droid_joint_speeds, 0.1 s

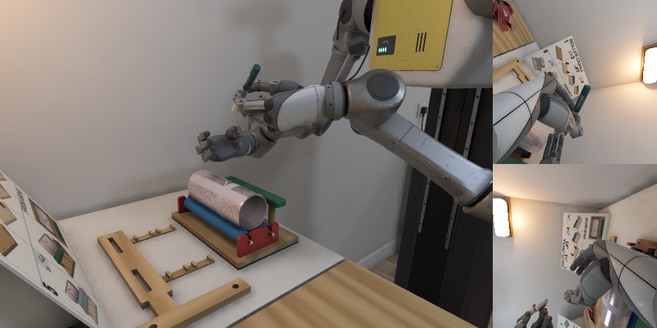R joints -1 34 -36 121 73 1 75, 510 -72 214, 17 89 42, 94 -3 -33, 42, tips 14 22 134, 25 79 135, 6 80 135, -11 80 131. L joints -6 14 -44 135 -34 -45 150, 488 40 313, 59 -79 17, -77 -49 40, 0, tips 18 -39 122, 19 -64 124, 7 -48 70, -11 -46 62. Torso joints 821. Base. Camera 634 616 351, -25 -93 -28, -97 26 1

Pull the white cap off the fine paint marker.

[0.00, 0.00, 0.00, 0.00, 0.00, 0.00, 0.00, 0.57, -0.003, -0.024, 0.005, 0.000, 0.040, 0.010, 0.000, 0.015, 0.005, 0.000, -0.010, -0.005, 0.00, 0.00, 0.00, 0.00, 0.00, 0.00, 0.00, 1.00, 0.000, 0.000, 0.000, 0.000, 0.000, 0.000, 0.000, 0.000, 0.000, 0.000, 0.000, 0.000, 0.000, 0.000, 0.000, 0.00]
